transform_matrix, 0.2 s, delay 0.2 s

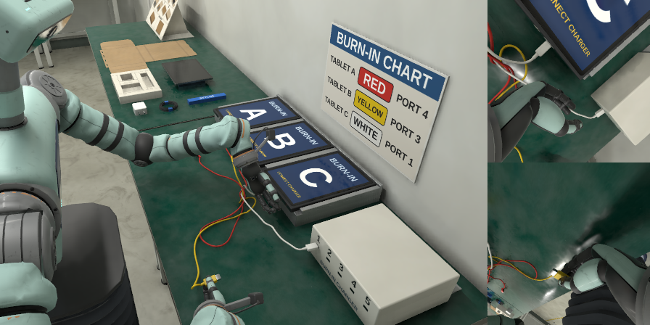R 350 -177 56, 14 99 0, 0 0 -100, 2, tips 12 33 104, 18 46 105, 4 48 106. L 558 -44 98, 18 -97 -15, -5 -17 98, 20, tips 12 -23 104, 18 -56 105, 4 -56 105. Base. Camera 226 -683 720, 30 76 -58, 93 -36 0
right matrix: 0.991 -0.001 0.136 0.350 -0.136 -0.002 0.991 -0.177 -0.001 -1.000 -0.002 0.056; gripper: 0.002; thumb: 0.012 0.033 0.104; index: 0.018 0.046 0.105; middle: 0.004 0.048 0.106
left matrix: 0.981 -0.052 0.184 0.558 0.174 -0.165 -0.971 -0.044 0.081 0.985 -0.153 0.098; gripper: 0.020; thumb: 0.012 -0.023 0.104; index: 0.018 -0.056 0.105; middle: 0.004 -0.056 0.105
base: 0.000 0.000 0.000

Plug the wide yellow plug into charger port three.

right matrix: 0.991 -0.020 0.136 0.372 -0.136 -0.018 0.991 -0.189 -0.017 -1.000 -0.021 0.062; gripper: 0.000; thumb: 0.016 0.057 0.093; index: 0.016 0.031 0.098; middle: 0.004 0.039 0.101
left matrix: 0.982 -0.052 0.184 0.558 0.173 -0.165 -0.971 -0.043 0.081 0.985 -0.153 0.098; index: 0.019 -0.056 0.106
